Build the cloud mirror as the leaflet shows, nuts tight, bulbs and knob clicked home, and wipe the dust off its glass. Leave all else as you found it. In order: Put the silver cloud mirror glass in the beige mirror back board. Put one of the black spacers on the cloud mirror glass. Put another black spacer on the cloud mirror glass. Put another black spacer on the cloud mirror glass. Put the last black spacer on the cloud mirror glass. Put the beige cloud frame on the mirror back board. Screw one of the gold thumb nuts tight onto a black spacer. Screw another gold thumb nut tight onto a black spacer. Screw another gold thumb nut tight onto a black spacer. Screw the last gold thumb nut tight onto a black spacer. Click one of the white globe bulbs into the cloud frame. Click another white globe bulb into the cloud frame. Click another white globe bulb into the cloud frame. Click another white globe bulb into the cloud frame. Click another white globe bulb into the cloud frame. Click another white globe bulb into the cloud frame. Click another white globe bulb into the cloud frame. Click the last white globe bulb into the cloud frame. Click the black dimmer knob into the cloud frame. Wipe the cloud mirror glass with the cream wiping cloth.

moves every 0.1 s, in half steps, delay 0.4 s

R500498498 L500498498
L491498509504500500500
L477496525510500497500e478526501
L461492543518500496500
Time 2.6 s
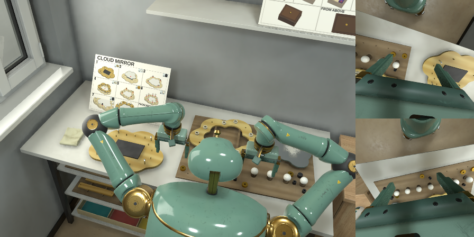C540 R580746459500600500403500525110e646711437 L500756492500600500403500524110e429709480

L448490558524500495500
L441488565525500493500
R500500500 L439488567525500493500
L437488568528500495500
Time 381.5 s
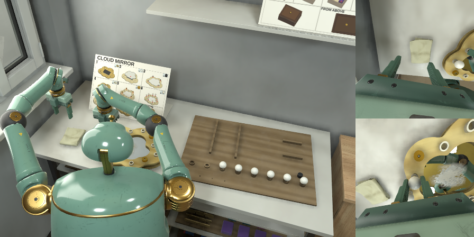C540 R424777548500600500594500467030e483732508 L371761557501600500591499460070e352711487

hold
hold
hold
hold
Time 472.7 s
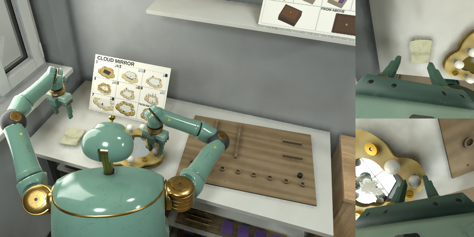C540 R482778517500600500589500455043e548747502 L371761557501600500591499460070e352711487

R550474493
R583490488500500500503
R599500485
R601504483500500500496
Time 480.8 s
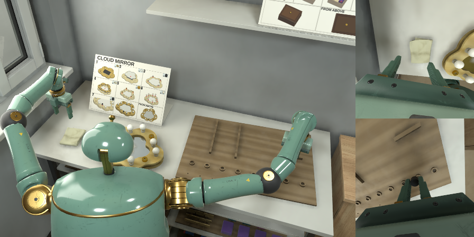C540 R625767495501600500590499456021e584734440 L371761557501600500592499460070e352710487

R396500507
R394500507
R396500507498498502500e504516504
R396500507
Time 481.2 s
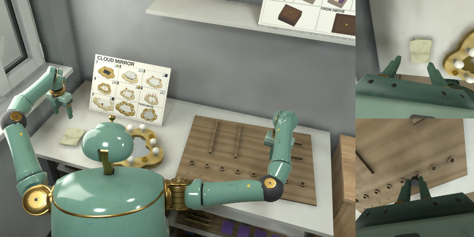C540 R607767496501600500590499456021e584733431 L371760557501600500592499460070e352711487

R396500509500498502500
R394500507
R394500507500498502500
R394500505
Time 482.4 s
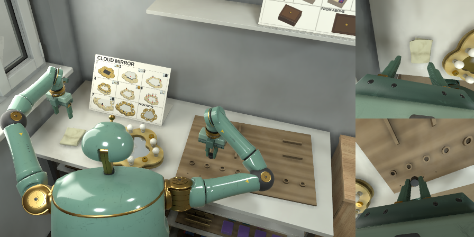C540 R539768501501600500591499459021e584747453 L371761557501600500591499460070e352710487

R396500505e440488588
R394500505500498502500e432484585
R394498505e425482577
R394498507500498502500e421478570
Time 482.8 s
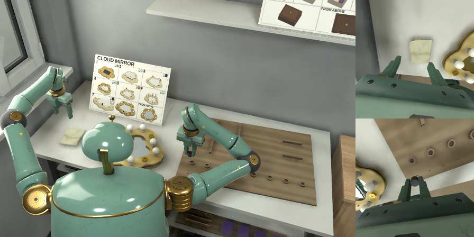C540 R517767503501600499592499460021e575747474 L371761557501600500592499460070e352710487

R396500507e420474562
R396502507500498504500e416478556
R396500507500498504500
R394498503
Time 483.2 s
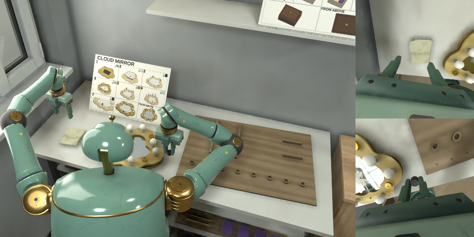C540 R494767505502600499592498461021e561743493 L371760557501600500591499460070e352710487

R394498501500498502500
R394500503
R394502505500498502500
R400502505
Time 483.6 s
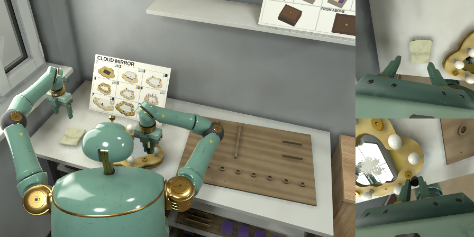C540 R472768507501600499593499462021e542738505 L371761557501600500591499460070e352711487

R414506504502498502500
R448518502
R478528500
R494524498
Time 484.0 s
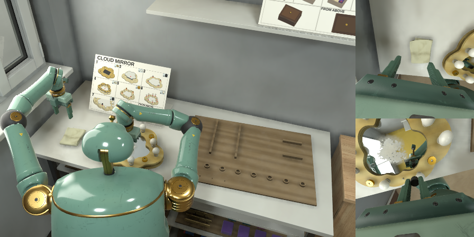C540 R450768508501600499593498464021e520736512 L371761557501600500591499460070e352711487

R498512498
R498504498
hold
hold
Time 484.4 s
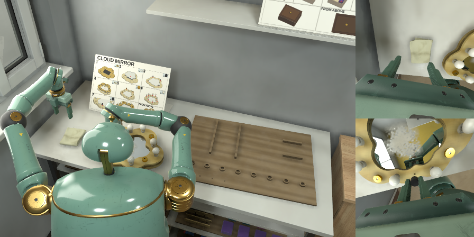C540 R440773508501600500593499464021e509738514 L371761557501600500591499460070e352711487

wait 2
R502504498
R502510498
R502516498
R500520498
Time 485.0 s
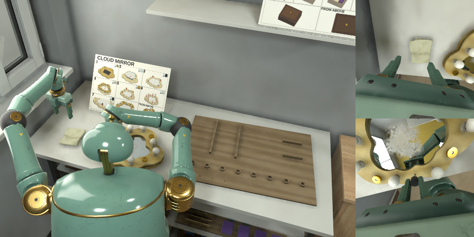C540 R440773508501600500593499464021e509739514 L371761557501600500592499460070e352711487

R500520498
R500518498e500522500
R502514498
R500510498
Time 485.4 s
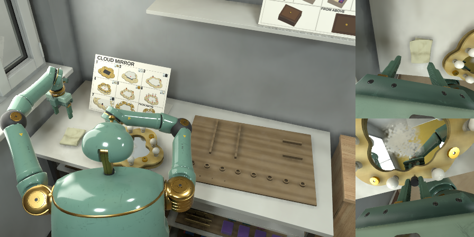C540 R440776508501600500593499464021e509741514 L371761557501600500591499460070e352711487

R500508498
R500506498
R500504500
R500504500
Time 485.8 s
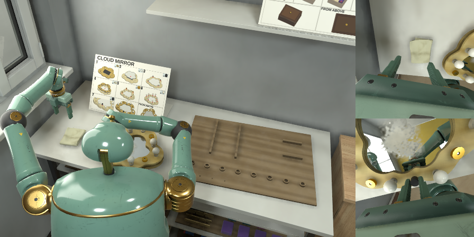C540 R440780508501600500593499464021e509744514 L371761557501600500591499460070e352711487

hold
hold
hold
R500502498
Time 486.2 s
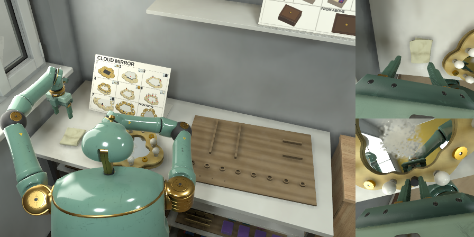C540 R440781508501600500593499464021e509746514 L371761557501600500591499460070e352711487

R502506498
R502506498
R500506498
R500506498
R500506498
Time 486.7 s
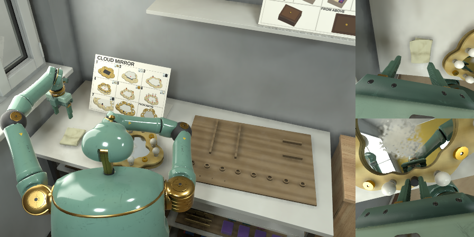C540 R440782508501600500593499464021e509746514 L371761557501600500591499460070e352711487

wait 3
R500510498
R500512498
hold
R500514498
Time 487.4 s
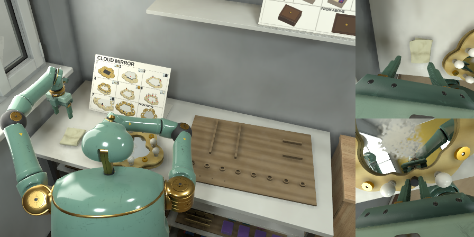C540 R440783508500600500593500464021e510747514 L371760557501600500591499460070e352711487

hold
hold
R500508498
R500502498
R500498498
R500496498
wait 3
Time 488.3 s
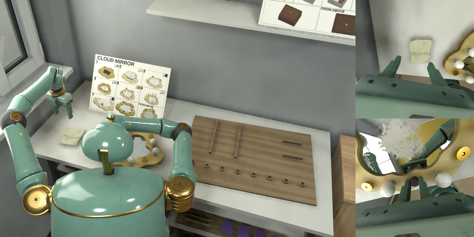C540 R440783508501600500593500464021e510747514 L371761557501600500591499460070e352711487

hold
hold
R500494498
R502494500
hold
R502496498500500500500
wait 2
R500496498500500500514
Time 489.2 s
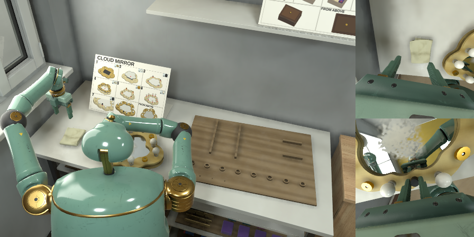C540 R440783508500600500593500464021e510747514 L371761557501600500592499460070e352711487

R500498498500500500511
hold
hold
R502494500
R502486498
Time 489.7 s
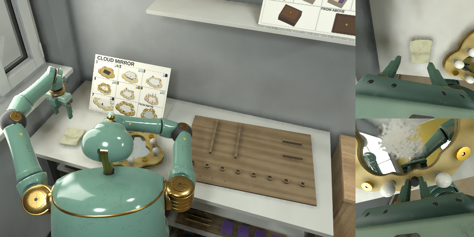C540 R440783508500600500593500464035e510747514 L371761557501600500592499460070e352711487

R500476498
R498466500 L500500498500500500505
R500456500 L504506496500496500500
R504450498500500500504 L510516493500492500510
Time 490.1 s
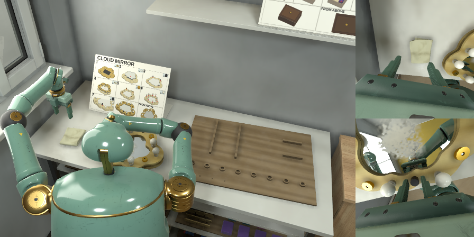C540 R441782508500600500593500464032e510747514 L371761557501600500591499460070e352711487

R518446499 L513526489500490500500
R538446499 L513532489500488500510
R564462502 L515534487500486500500
R586482504500500500503 L517534487500484500510
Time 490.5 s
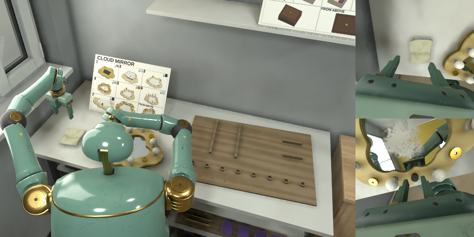C540 R440776508500600500593500464032e509741514 L372761557501600500592499461075e352711487

R596492503 L517536489500484500500
R596492503500500498503e589504476 L515536489500486500505
R594490504 L511536489500490500500
R596492501 L509536491500492500500
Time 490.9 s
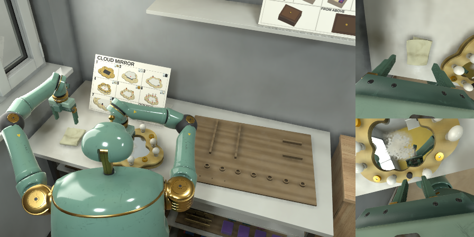C540 R449765509500600500593500464036e517734512 L375768554500600500595500469095e349713487

R598492501 L506536496
R598492503500500500505 L502532498
R596492501 L500526498
R594494502 L500518498
